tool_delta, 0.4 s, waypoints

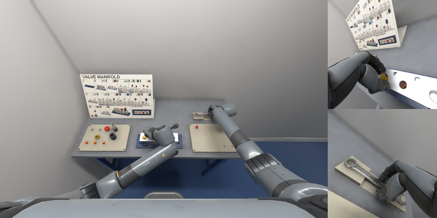R 351 738 523, 0 100 -1, 3 1 100, 24, tips 17 26 124, 25 67 125, 6 67 124, -13 40 66. L -62 676 325, 0 100 1, 73 0 -69, 31, tips 16 -22 124, 26 -70 125, 6 -71 124, -13 -40 67. Base. Head 0 52. Camera 752, 0 78 62, 100 0 0

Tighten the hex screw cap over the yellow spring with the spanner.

R500500499500500500499t500500500i500501500m500501500r500500500 L500500501500500500492t500494500i499506500m500505500r500500499 B500500500 E500500
